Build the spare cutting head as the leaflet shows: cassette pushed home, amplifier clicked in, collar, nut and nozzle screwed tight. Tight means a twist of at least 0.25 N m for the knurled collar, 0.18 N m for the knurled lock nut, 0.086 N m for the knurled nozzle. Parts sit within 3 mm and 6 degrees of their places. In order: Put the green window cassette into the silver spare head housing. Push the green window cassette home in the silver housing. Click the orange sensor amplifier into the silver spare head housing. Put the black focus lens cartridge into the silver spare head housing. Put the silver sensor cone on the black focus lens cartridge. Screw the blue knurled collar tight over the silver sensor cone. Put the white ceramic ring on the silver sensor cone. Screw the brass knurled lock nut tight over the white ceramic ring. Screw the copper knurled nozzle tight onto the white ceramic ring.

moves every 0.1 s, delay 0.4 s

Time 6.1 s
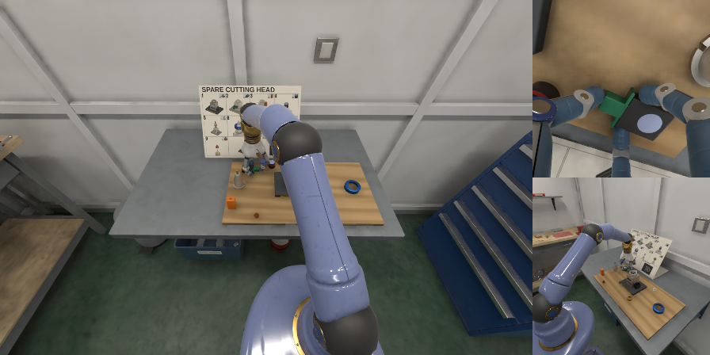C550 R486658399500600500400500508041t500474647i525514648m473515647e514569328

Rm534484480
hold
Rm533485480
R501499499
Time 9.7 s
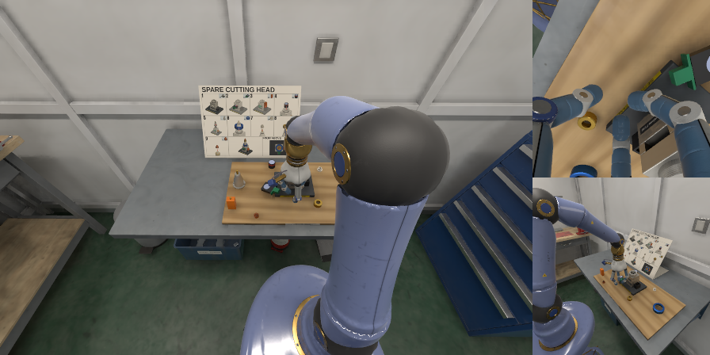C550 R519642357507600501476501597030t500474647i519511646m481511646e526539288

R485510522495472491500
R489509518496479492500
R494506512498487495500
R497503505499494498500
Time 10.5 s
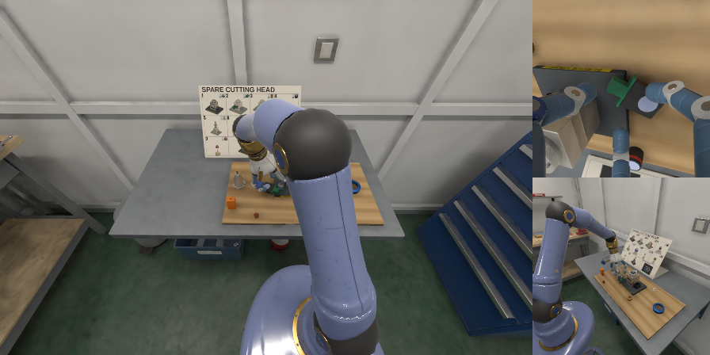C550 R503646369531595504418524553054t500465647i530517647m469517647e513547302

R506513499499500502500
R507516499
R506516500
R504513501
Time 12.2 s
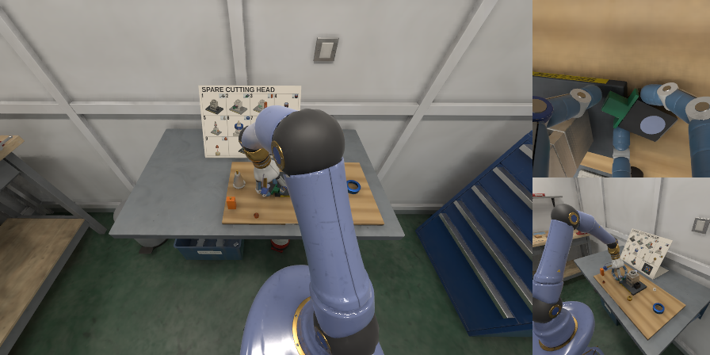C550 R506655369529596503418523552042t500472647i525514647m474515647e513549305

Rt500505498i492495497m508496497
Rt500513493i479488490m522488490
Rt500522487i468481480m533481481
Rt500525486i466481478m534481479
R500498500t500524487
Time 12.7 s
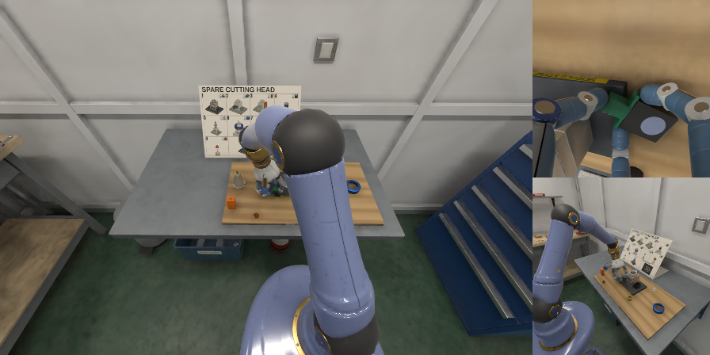C550 R506655369529596503418523552039t500478647i525515647m473515647e513549305

R501492499500502501500
R502485496501505502500i467482479
R505483487503513504500
R508483478505522507500
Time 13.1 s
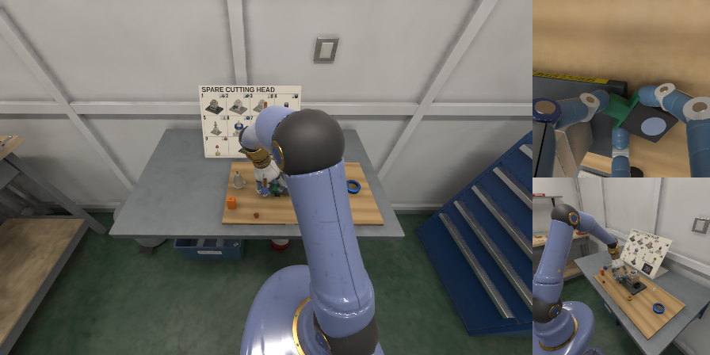C550 R506655369529596503418523552034t500480645i523513646m475513646e513549305

R511483473505528509500
R514484473505531510500
R519489477504532510500
R524494481502532510500
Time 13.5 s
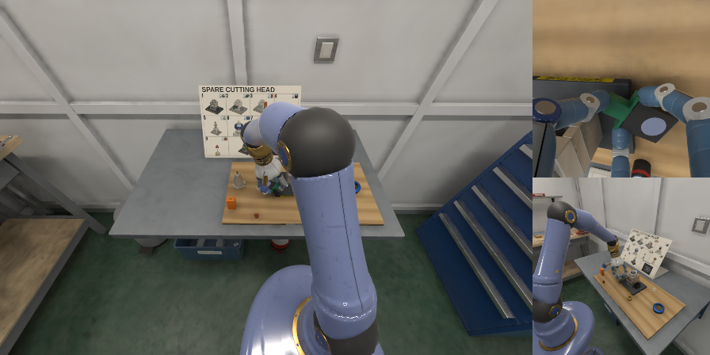C550 R508649365525597503425517564034t500480645i523513646m475513646e518544298

R529499487501532509500
R530502493500530509500
R522502504500521506500
R512501514500511503500
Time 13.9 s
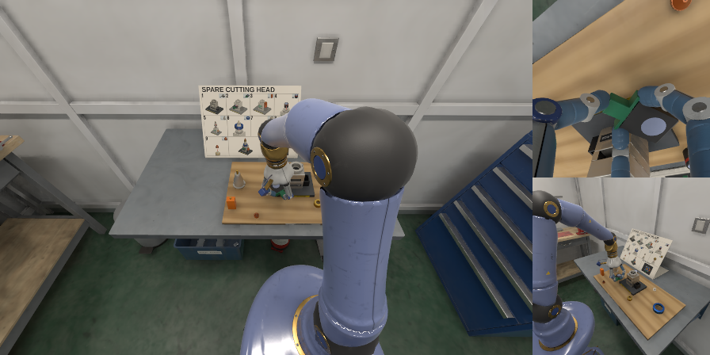C550 R514644355511599502461503592034t500480645i523513646m475513646e526538286

R505501511
R502501504500501500500
Ri466483479
hold
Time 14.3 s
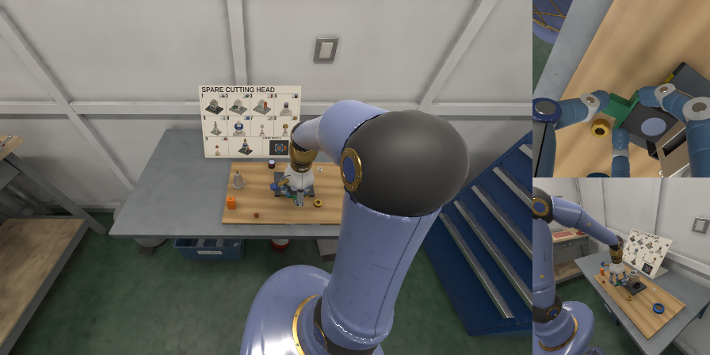C550 R524644354500600500497500600034t500480645i523513646m475513646e529538287

hold
hold
R499499503502500499500
R498500506503501498500
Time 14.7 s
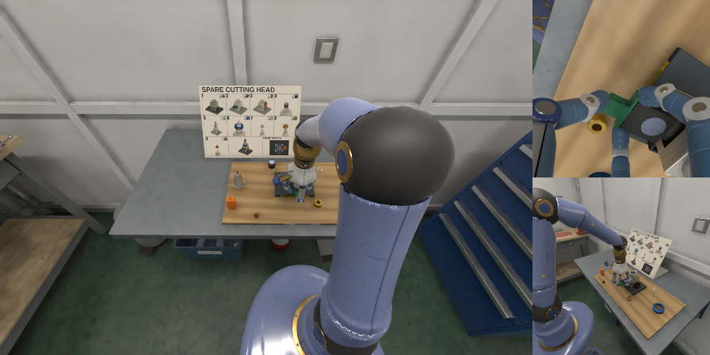C550 R525645356500600500499500600034t500480645i523513646m475513646e529538287

R498500506502501498500
R499500505
R500500504
R500500504
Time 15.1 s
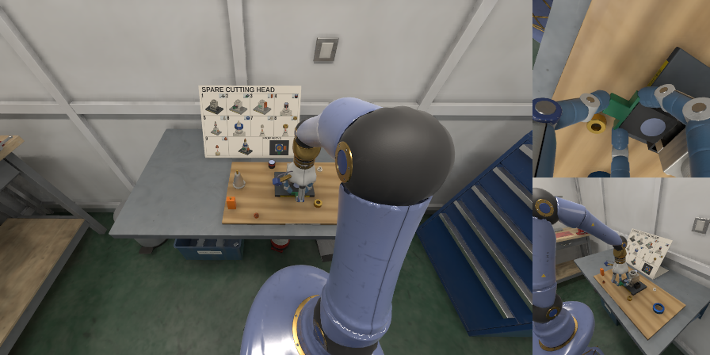C550 R525645357501600502499498600034t500480645i523513646m475513646e529538287

R500499505
R500499505
R500500503
hold
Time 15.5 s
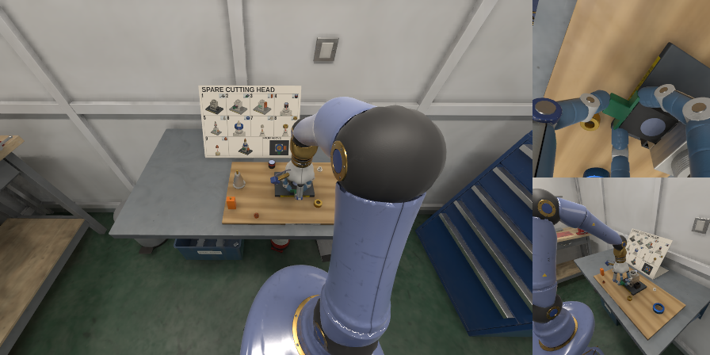C550 R525645359502600503500497600034t500480645i523513646m475513646e528539289

hold
R500499503
R500499506501499500500
R500499507t500523488i467482479m534483479
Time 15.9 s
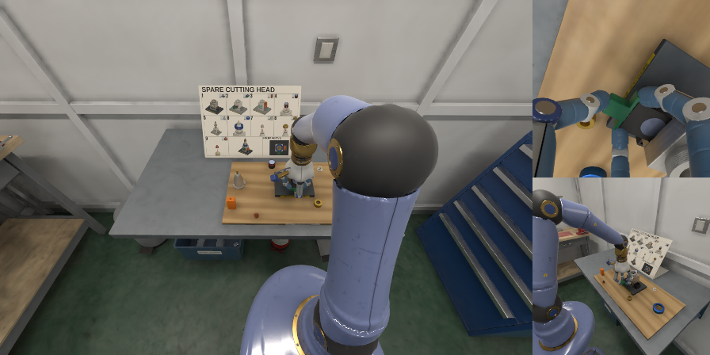C550 R525645361502600503500497600034t500480645i522513646m475513646e528539290

R500499506501499501500
R500500504
R500500502500500500500t500517492i474486486m527487486
R500499500499500500500t500506498i491495497m510495497
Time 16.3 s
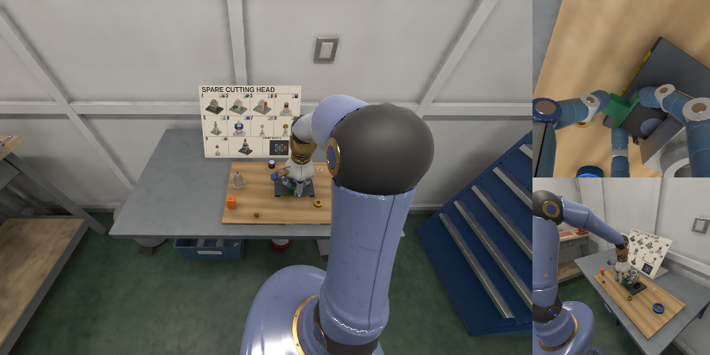C550 R525645363502600503499497600034t500480645i522513646m475513646e527540291

R500499500499500501500t500499500i500501500m499500500
R500500500499500501500t500499500i501501500
R501500500499500501500t500499500i501501500m499501500
R501500500498500501500t500498500i501501500m499501500
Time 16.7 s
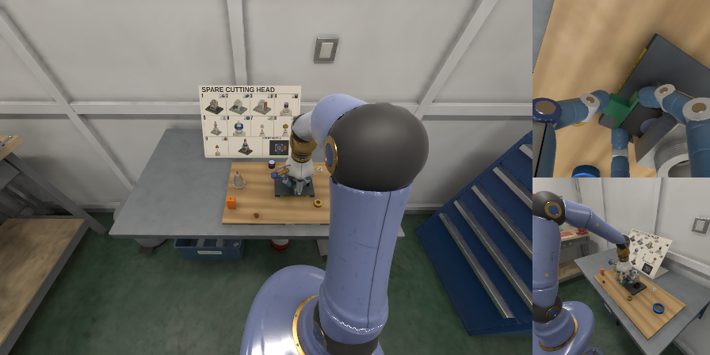C550 R525645364502600503499497600034t500479645i523513646m474513646e527540292

R501500501t500492500i504502500m496503500
R501500507t500484500i511506500m490507500
R501500514t500481501i515508500m487509500
R500500518t500480501i516509500m485510500
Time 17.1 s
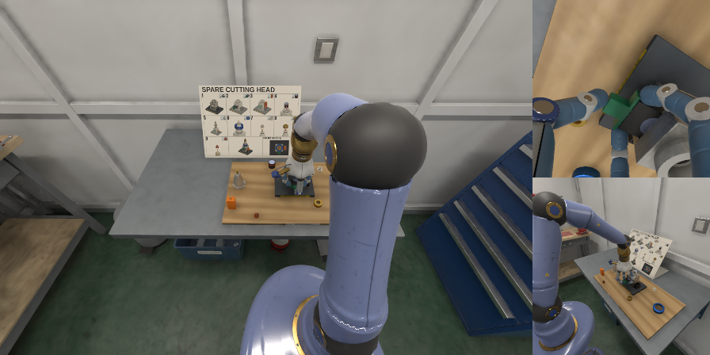C550 R525645364500600501499499600040t500477646i525515647m472514646e528541293

R500500520t500484501i515510500m485510500
R501501520t500489500i509507500m491507500
R500500519t500494500i504503500m497502500
R500500514m502499500
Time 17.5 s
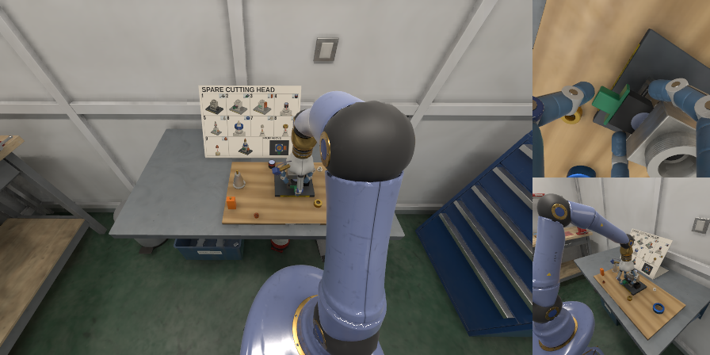C550 R525645369500600500499500600072t500457647i538521647m460522647e527543298

R500500509t500500499i499499500
R501500507t500501500
R501500506
R500500504t500501500
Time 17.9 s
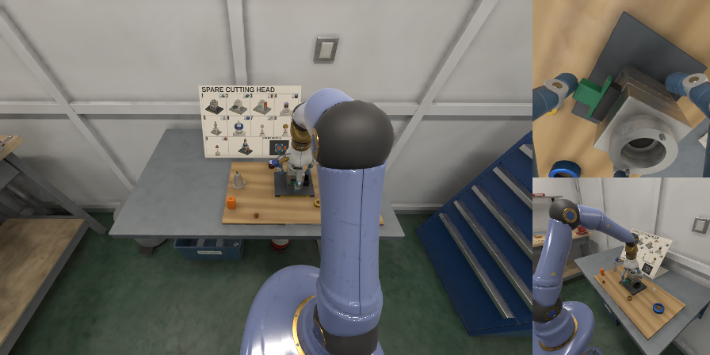C550 R525645377500600500499500600092t500446647i547527647m453527647e526546304

hold
Rt500503500
Rt500504500
R500499499
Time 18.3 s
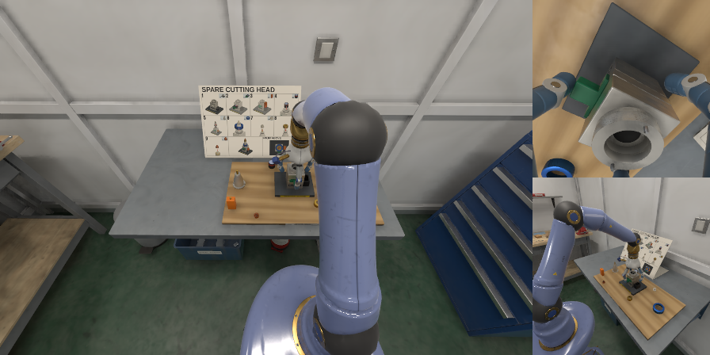C550 R525645379500600500499500600092t500444647i546527647m454526647e525547306

R500495491t500505500
R500488484t500505500
R500472483t500502500
R499459485t500503500i498499500m502499500
R491456477502500500500t500507500i493496500m507496500
R479462468505501500500t500512500i490494500m510494500
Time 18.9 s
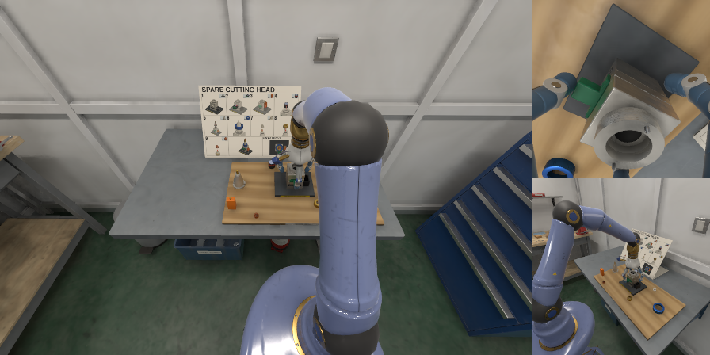C550 R525644376500600501499499600089t500448647i546527647m454526647e526545302

R463481469507501500500t500512500i490494500m510494500
R450501476508500500500t500512500i490494500m511494500
R444514482507500500500t500510500i489494500m511494500
R445518484507501500500t500505500i494496500m509495500
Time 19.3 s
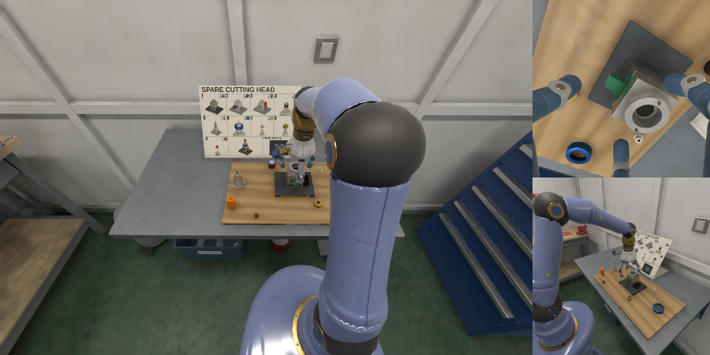C550 R522627367500600504499496600081t500453647i543525647m457525647e529538285

R445519485508500500500t500504500i495497500m505497500
R444519485508500500500t500504499i495497499m504498499
R446518487507500501500t500512496i486492495m513493495
R450516490507500501500t500501500i498499500m501500500
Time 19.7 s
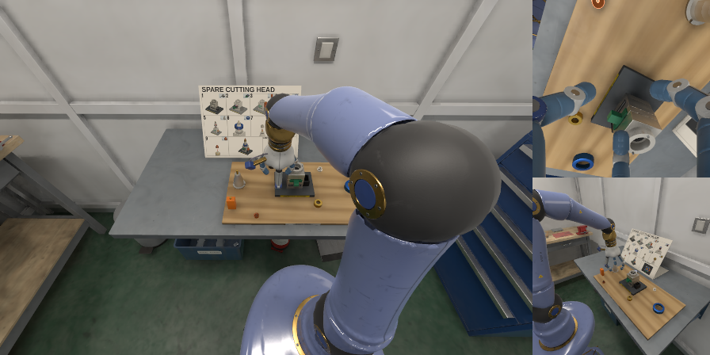C550 R501628358500599516500484599052t500467647i530518647m470517647e528536278

R462512492505500501500t500497501
R474508494503500501500t500494502m494503502
R487504497502500501500
hold
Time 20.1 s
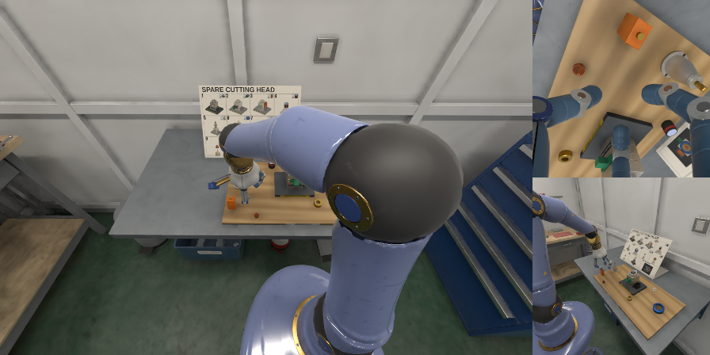C550 R475637351501596528501472596031t500476644i520512644m480512644e521537280

hold
hold
hold
R500508500
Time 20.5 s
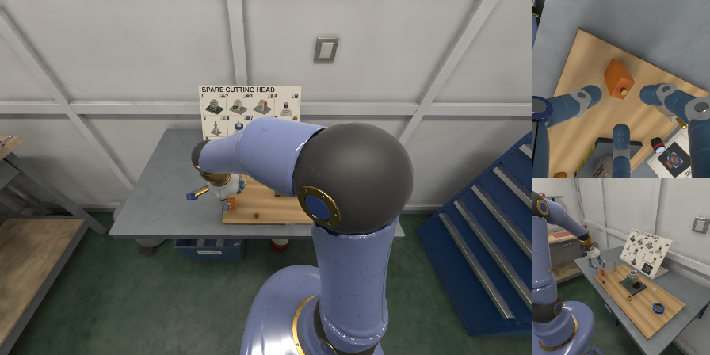C550 R468639350500595531501469595043t500470646i525514647m474515646e518538281

R499516501
R499521500500499500500
R499521499
R500516499
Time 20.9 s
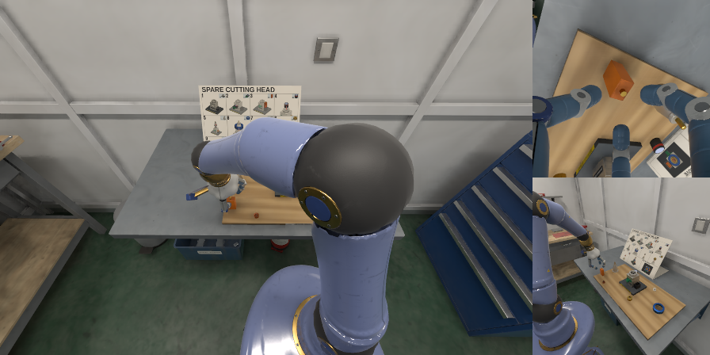C550 R468640350500595531501469595043t500470646i525515647m474515646e517539281

R500509500
R500504500
hold
R500500500
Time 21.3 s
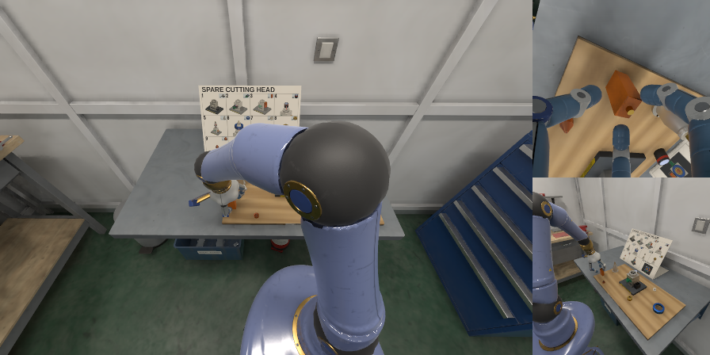C550 R468649350500595531500469595043t500470646i525515647m474515646e514540284

Rt500502500i497498500m502499500
Rt500505500i495497500m504498500
hold
Rt500505500i495497500m504498500
